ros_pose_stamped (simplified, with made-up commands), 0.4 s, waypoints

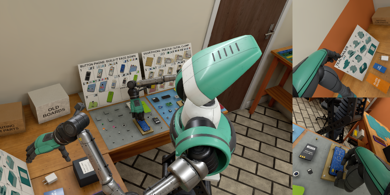R 252 -406 861, -12 -2 -99, -38 93 3, 9, tips 18 30 106, 18 63 108, 6 43 74, -10 40 66, -21 39 59. L 530 276 1293, 0 0 -100, -100 0 0, 96, tips 15 12 123, 21 -106 124, 4 -106 125, -13 -107 122, -28 -104 102. Base. Camera 237 854 2098, 0 -76 -64, -99 -9 11
right_pose: {position: {x: 0.2519, y: -0.4060, z: 0.8611}, orientation: {x: 0.194, y: -0.979, z: -0.002, w: 0.058}}
right_gripper: {position: 0.0088}
right_thumb: {thumb_x: 0.0176, thumb_y: 0.0295, thumb_z: 0.1065}
right_index: {index_x: 0.0178, index_y: 0.0635, index_z: 0.1080}
right_middle: {middle_x: 0.0062, middle_y: 0.0432, middle_z: 0.0742}
right_ring: {ring_x: -0.0097, ring_y: 0.0397, ring_z: 0.0657}
right_little: {little_x: -0.0215, little_y: 0.0393, little_z: 0.0594}
left_pose: {position: {x: 0.5300, y: 0.2764, z: 1.2929}, orientation: {x: 0.707, y: -0.707, z: 0.000, w: 0.000}}
left_gripper: {position: 0.0960}
left_thumb: {thumb_x: 0.0151, thumb_y: 0.0120, thumb_z: 0.1231}
left_index: {index_x: 0.0211, index_y: -0.1057, index_z: 0.1242}
left_middle: {middle_x: 0.0040, middle_y: -0.1062, middle_z: 0.1253}
left_ring: {ring_x: -0.0125, ring_y: -0.1069, ring_z: 0.1215}
left_little: {little_x: -0.0281, little_y: -0.1044, little_z: 0.1022}
base: {forward: 0.0000, left: 0.0000, turn_left: 0.000}

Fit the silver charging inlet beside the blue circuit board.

right_pose: {position: {x: 0.2913, y: -0.3691, z: 0.8594}, orientation: {x: -0.034, y: -0.999, z: -0.013, w: 0.034}}
right_gripper: {position: 0.0055}
right_thumb: {thumb_x: 0.0175, thumb_y: 0.0324, thumb_z: 0.1060}
right_index: {index_x: 0.0179, index_y: 0.0611, index_z: 0.1072}
right_middle: {middle_x: 0.0062, middle_y: 0.0442, middle_z: 0.0742}
right_ring: {ring_x: -0.0097, ring_y: 0.0407, ring_z: 0.0657}
right_little: {little_x: -0.0213, little_y: 0.0393, little_z: 0.0595}
left_pose: {position: {x: 0.5298, y: 0.2765, z: 1.2929}, orientation: {x: 0.707, y: -0.707, z: 0.000, w: 0.000}}
base: {forward: 0.0000, left: 0.0002, turn_left: 0.000}
